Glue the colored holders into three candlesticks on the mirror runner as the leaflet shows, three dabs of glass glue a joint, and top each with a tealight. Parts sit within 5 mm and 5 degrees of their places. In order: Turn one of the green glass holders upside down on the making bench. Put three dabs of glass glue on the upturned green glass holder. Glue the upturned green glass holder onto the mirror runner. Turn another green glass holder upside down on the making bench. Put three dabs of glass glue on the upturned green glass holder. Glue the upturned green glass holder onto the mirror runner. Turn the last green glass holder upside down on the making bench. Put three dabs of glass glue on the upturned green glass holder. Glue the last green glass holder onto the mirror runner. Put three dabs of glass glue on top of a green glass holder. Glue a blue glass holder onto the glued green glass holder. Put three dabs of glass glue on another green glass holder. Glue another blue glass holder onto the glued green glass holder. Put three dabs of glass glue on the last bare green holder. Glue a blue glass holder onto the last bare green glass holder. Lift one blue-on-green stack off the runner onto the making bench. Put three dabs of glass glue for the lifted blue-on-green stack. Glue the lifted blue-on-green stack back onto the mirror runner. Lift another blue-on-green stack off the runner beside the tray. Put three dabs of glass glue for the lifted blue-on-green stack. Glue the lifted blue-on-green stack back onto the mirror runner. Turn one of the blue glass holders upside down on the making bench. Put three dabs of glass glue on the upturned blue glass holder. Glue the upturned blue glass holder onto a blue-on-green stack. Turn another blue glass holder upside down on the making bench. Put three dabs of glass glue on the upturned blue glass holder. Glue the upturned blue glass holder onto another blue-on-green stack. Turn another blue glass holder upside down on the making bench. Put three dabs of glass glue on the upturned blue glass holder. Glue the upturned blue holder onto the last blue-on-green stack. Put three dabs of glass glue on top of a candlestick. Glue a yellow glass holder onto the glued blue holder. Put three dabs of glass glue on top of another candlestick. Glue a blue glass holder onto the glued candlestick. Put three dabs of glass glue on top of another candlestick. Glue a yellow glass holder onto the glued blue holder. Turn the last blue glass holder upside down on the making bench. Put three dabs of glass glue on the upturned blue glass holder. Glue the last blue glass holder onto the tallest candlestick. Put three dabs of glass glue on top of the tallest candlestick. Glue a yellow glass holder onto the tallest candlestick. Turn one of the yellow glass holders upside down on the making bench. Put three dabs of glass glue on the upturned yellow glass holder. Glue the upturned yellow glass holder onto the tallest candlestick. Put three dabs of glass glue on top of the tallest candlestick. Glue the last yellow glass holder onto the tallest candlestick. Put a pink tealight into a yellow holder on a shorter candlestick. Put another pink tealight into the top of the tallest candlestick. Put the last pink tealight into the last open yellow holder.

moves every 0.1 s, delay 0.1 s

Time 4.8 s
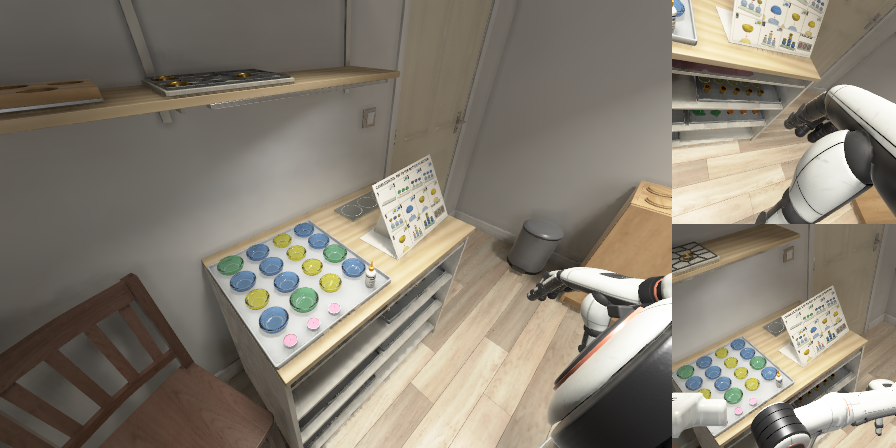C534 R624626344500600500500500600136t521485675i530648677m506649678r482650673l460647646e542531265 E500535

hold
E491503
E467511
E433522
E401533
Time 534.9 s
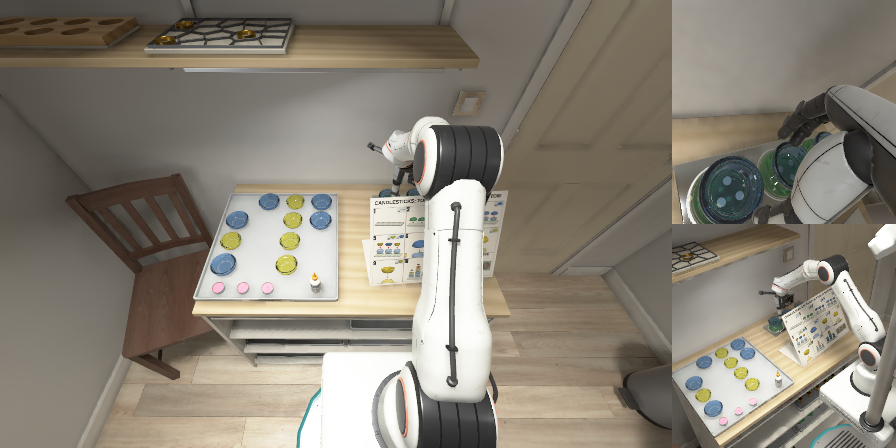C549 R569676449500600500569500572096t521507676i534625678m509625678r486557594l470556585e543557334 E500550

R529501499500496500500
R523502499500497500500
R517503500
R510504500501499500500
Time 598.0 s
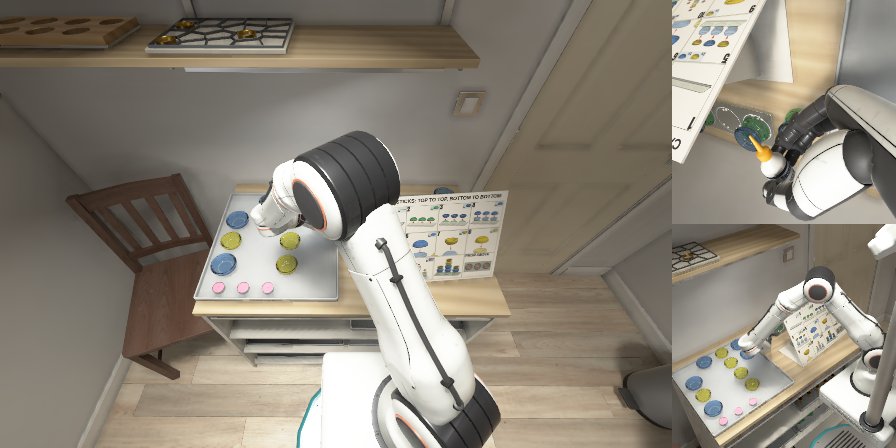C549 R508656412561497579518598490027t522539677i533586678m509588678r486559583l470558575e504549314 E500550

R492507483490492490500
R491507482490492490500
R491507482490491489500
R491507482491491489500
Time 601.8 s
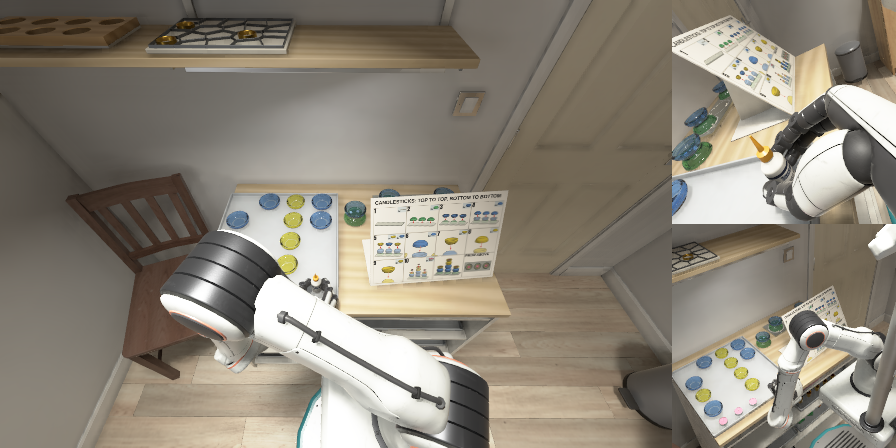C549 R486691354515545588599501483027t522539677i534586678m509588678r486559583l470558575e470567292 E500550

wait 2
R500500500
R500500501
R500501501499501500500
R500502501
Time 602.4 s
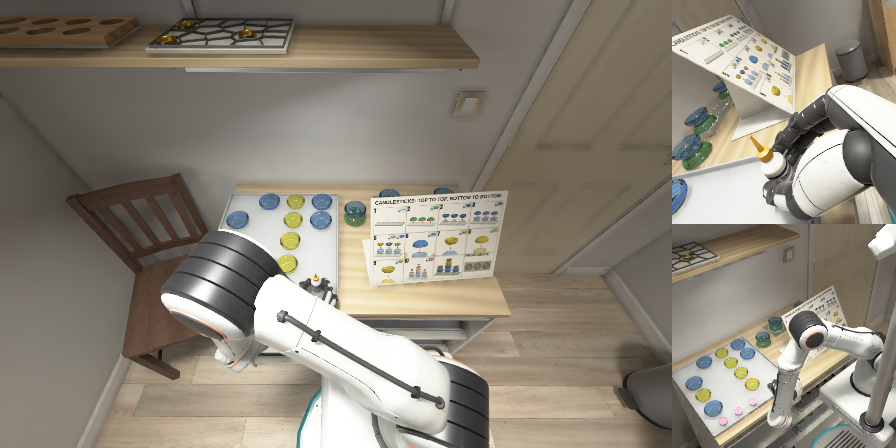C549 R486691355515545588599501483027t522539677i534586678m509588678r486559583l470558575e470567293 E500550

R499502501
hold
R501499499
hold
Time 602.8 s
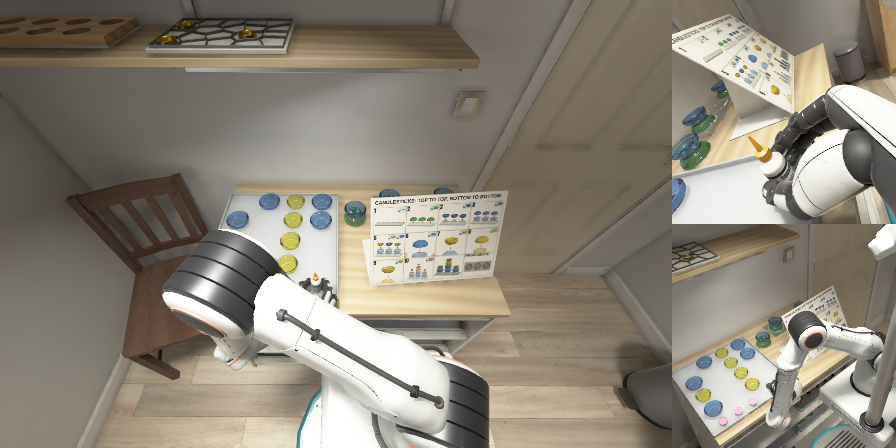C549 R486692355516546588598501482027t522539677i534587678m509588678r486559583l470558575e470568293 E500550

R501499500
hold
hold
hold
Rt500504499i500498500m500498500
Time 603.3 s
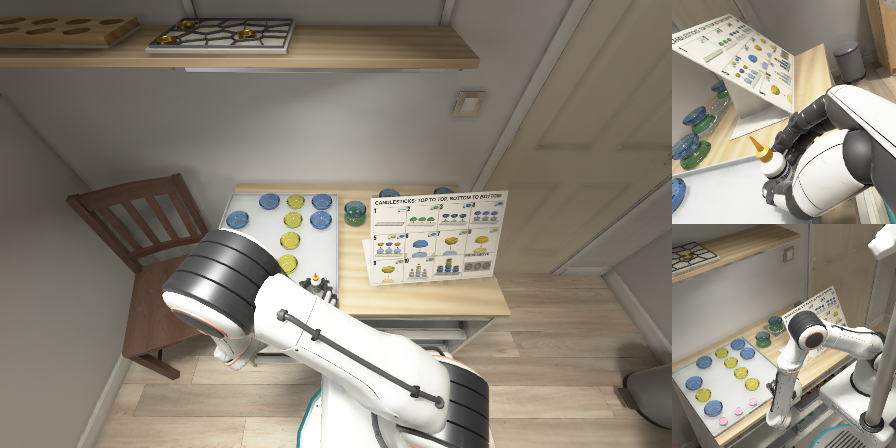C549 R486692355516546588598501482027t522539677i534587678m509588678r486559583l470558575e470567293 E500550

Rt500501500i500499500m500499500
Rt500499500i500501500m500501500
Rt500498500i500502500m500502500
Rt500498500i500503500m500503500
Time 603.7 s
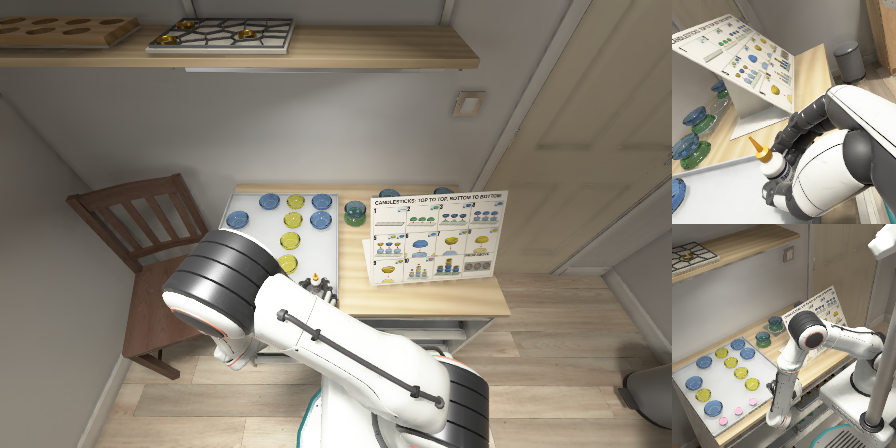C549 R486691355516546588598501482030t522537677i534588679m510589678r486559583l470558575e470567293 E500550

Rt500497500i500503500m500503500
Rt500494500i500510500m500509500r500499503l500499502
Rt500490499i500515499m500513499l499500504
Rt500487499i500517499m500516499l500499504
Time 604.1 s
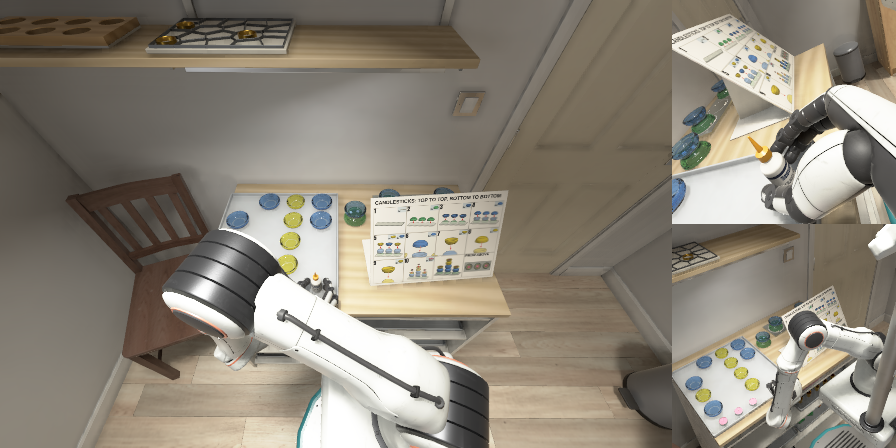C549 R486691355516546588598501482042t522532677i534595679m510596678r486559585l469557577e470567293 E500550

Rt500492500r500500503l500500504
Rt500497500
Rm499501500r500500503l501500502
Rr500500503l501500502
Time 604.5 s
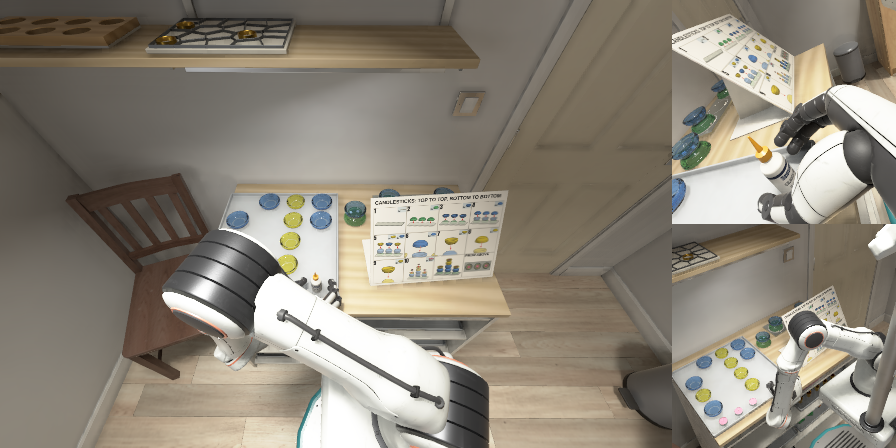C549 R486691355516546588598501482065t522523677i534609678m509610678r486558589l469557582e470567293 E500550

Rr500500503
Rr500500503l500499502
Rr500499502
hold
Rr500499501
hold
R501498498t500495500i499506500m500506500
R500496496t500489500i499511500m500511500
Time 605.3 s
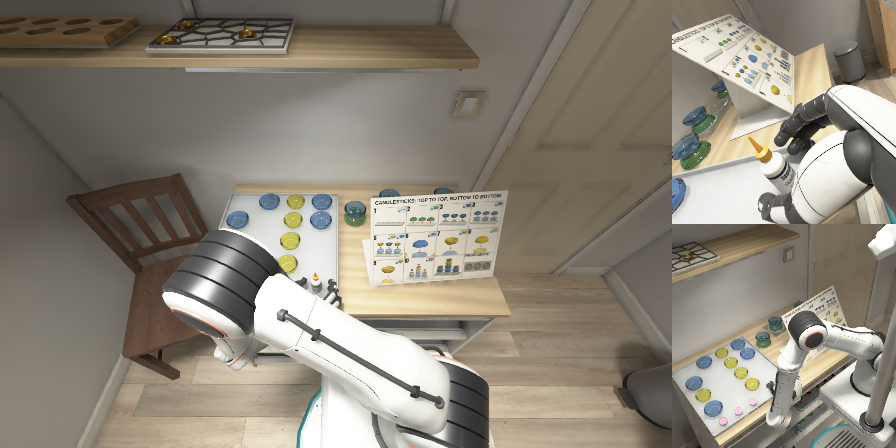C549 R486691355516546588598501482065t522523676i534609678m509610678r486557594l469556584e470567293 E500550

R500493491t500485500i500515500m500515500
R499488486
R498485482
R496483480501501501500
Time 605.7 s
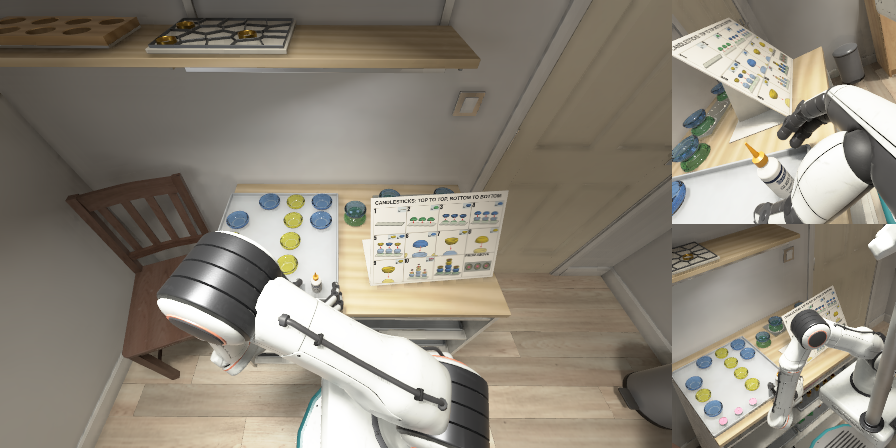C549 R485688351516546588598501482094t521509677i534624678m509624678r486557594l469556584e471564290 E500550

R497485481501504503500
R497489486501506506500
R496494492502509508500
R495497496503512510500
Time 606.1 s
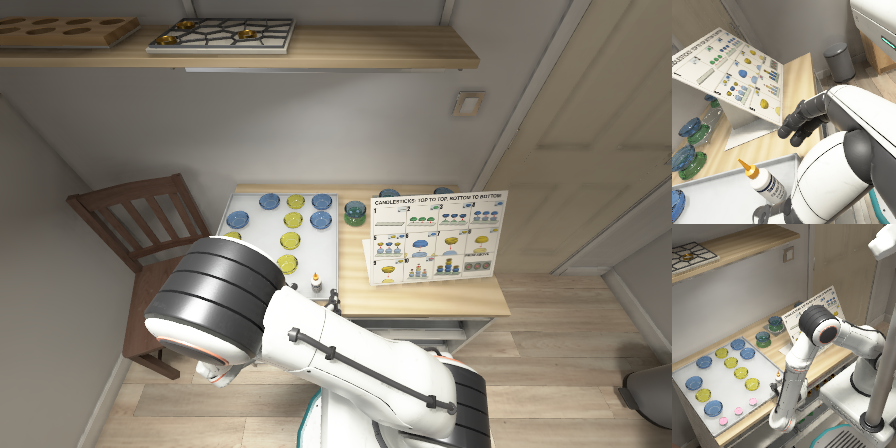C549 R484682343518545587597506477097t521507676i534626678m509626678r486557594l469556584e474559284 E500550

R495499498503513512500
R495499498503513512500
R496499498503513512500
R495498498502512512500
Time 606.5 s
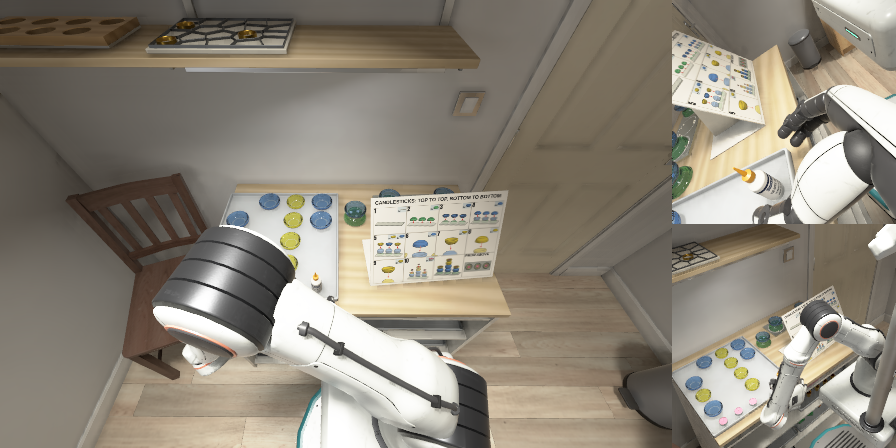C549 R482681342527545585589523460097t521507676i534626678m509626678r486557594l469556584e477556286 E500550

R495498498502512512500
R495498498502513512500
R494498499503513512500
R493497499503513512500
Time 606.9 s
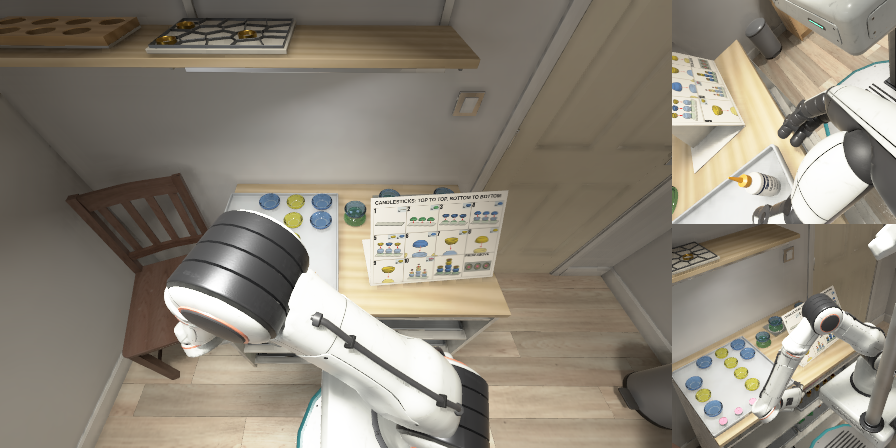C549 R479681340535547581574539446097t521507676i534626678m509626678r486557594l469556584e480553288 E500550

R491497499502513512500
R489496500502513512500
R489495500503513511500
R488495500503513512500
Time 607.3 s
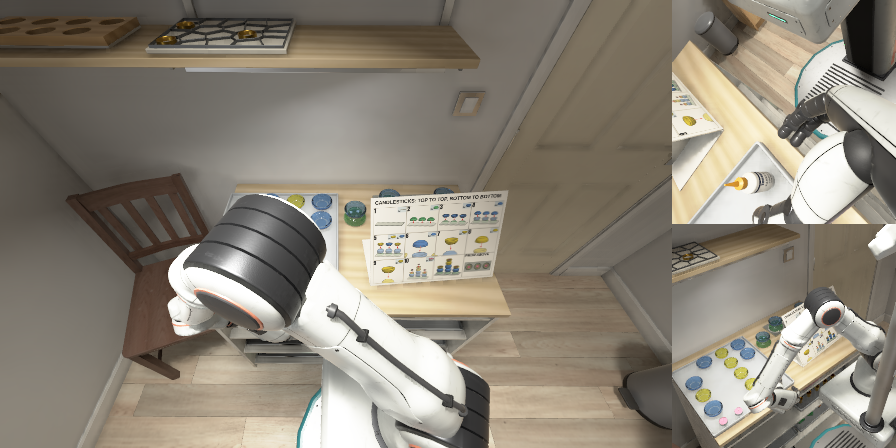C549 R475680340542550576554554435097t521507676i534626678m509626678r486557594l469556584e484550290 E500550

R488495500502513512500
R489495501502513511500
R488494501503513512500
R489492502503513511500
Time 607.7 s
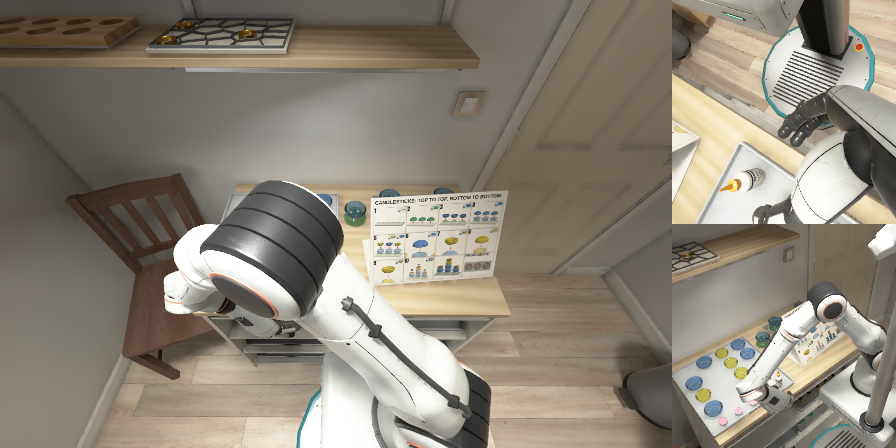C549 R470678340548554569529564429097t521507676i534626678m509626678r486557594l469556584e488548291 E500550

R488491504503513512500
R486490505503513512500
R486490506503513511500
R486489506504513511500
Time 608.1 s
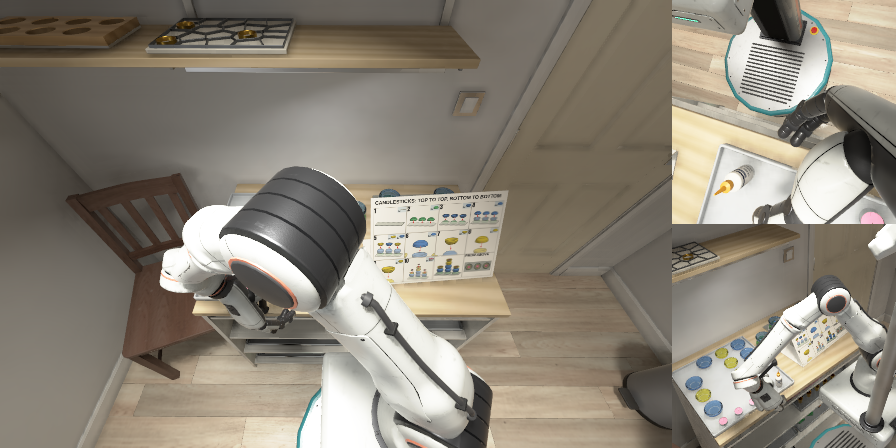C549 R464675341552560561503571429097t521507676i534626678m509626678r486557594l469556584e493544292 E500550

R486488507504513512500
R486487507504513512500
R486486507504513511500
R488485509504513511500
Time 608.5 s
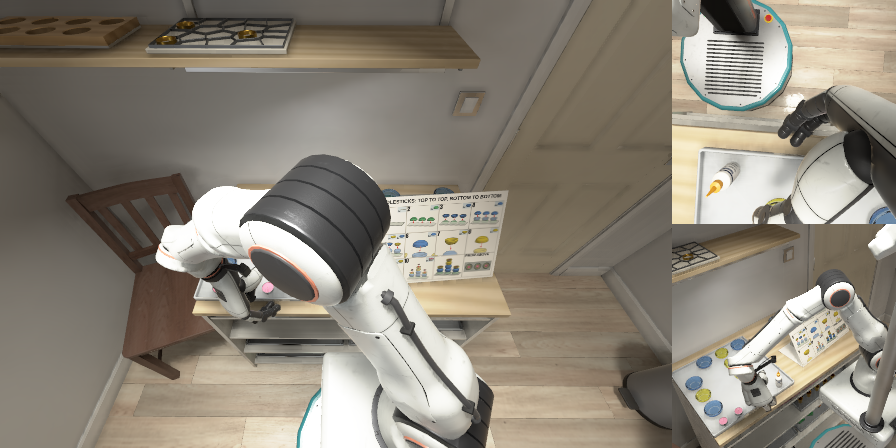C549 R458670343553565554476573436097t521507676i534626678m509626678r486557594l469556584e498542292 E500550

R490483511505513512500
R492482514506512511500
R493481517507511511500
R494481519508511511500
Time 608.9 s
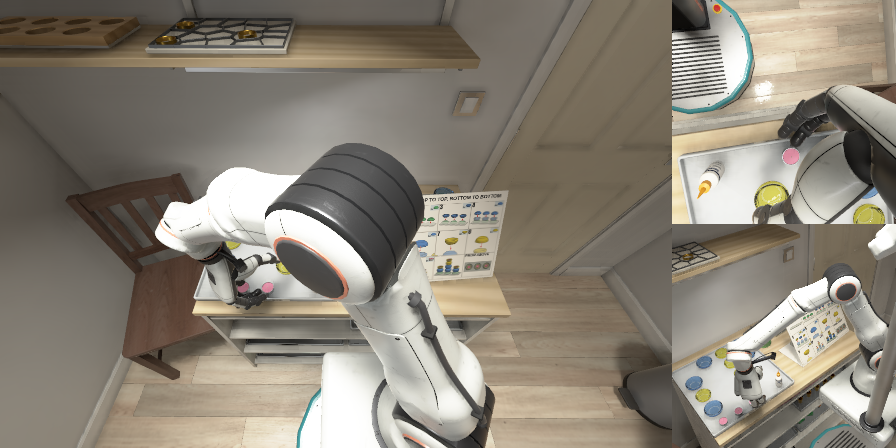C549 R452664348553570549453571448097t521507676i534626678m509626678r486557594l469556584e504538291 E500550

R498481520510509509500
R504481522512507508500
R510481523514504506500
R515484523516501503500
